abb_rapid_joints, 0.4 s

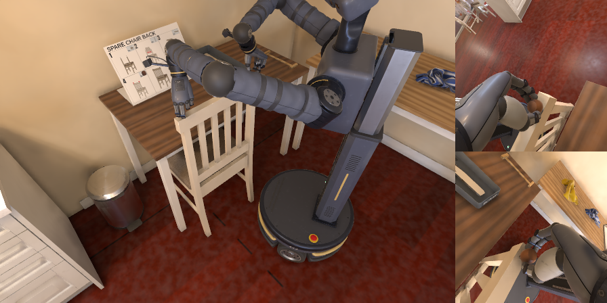R joints 112 18 -99 106 120 -111 -165, 392 -80 979, -1 13 -99, -34 -93 -12, 23, tips 15 28 124, 24 66 125, 6 65 125, -10 43 56, -22 41 51. L joints 119 31 -124 80 110 -103 161, 558 265 976, 11 -17 -98, 52 -83 20, 22, tips 14 -28 124, 23 -63 125, 6 -65 125, -10 -43 56, -22 -42 51. Torso joints 605. Base. Camera 52 943 1641, 28 -61 -74, -92 -40 -2
T_ROB_R: MoveAbsJ [111.7,17.9,-99.5,105.8,119.6,-110.7,-165.0], vmax, fine, tool0;
T_ROB_R: g_MoveTo 22.5;
T_ROB_R: Set_thumb [15.4,28.3,123.7];
T_ROB_R: Set_index [24.2,66.3,124.9];
T_ROB_R: Set_middle [6.3,65.4,124.8];
T_ROB_R: Set_ring [-10.4,42.9,55.8];
T_ROB_R: Set_little [-21.8,41.3,51.2];
T_ROB_L: MoveAbsJ [119.2,30.9,-123.5,79.8,109.6,-103.1,160.9], vmax, fine, tool0;
T_ROB_L: g_MoveTo 21.8;
T_ROB_L: Set_thumb [14.4,-27.6,124.1];
T_ROB_L: Set_index [23.4,-63.5,125.4];
T_ROB_L: Set_middle [6.3,-65.3,125.4];
T_ROB_L: Set_ring [-10.5,-43.3,55.7];
T_ROB_L: Set_little [-22.1,-42.1,51.1];
Set_torso [605.5];
Set_base [0.0,0.0,0.0];

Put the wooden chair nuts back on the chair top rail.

T_ROB_R: MoveAbsJ [113.5,15.1,-103.2,102.3,122.9,-111.6,-167.9], vmax, fine, tool0;
T_ROB_R: g_MoveTo 7.1;
T_ROB_R: Set_thumb [16.8,44.5,119.1];
T_ROB_R: Set_index [23.1,59.3,123.0];
T_ROB_R: Set_middle [6.1,59.1,122.5];
T_ROB_R: Set_ring [-10.2,42.4,55.8];
T_ROB_R: Set_little [-21.1,40.5,52.0];
T_ROB_L: MoveAbsJ [119.0,30.8,-123.6,79.6,109.6,-103.0,160.9], vmax, fine, tool0;
T_ROB_L: g_MoveTo 7.2;
T_ROB_L: Set_thumb [18.5,-44.5,119.1];
T_ROB_L: Set_index [22.1,-55.1,122.2];
T_ROB_L: Set_middle [6.0,-55.4,121.6];
T_ROB_L: Set_ring [-10.7,-43.6,55.4];
T_ROB_L: Set_little [-21.5,-41.2,50.8];
Set_base [0.1,0.0,0.0];
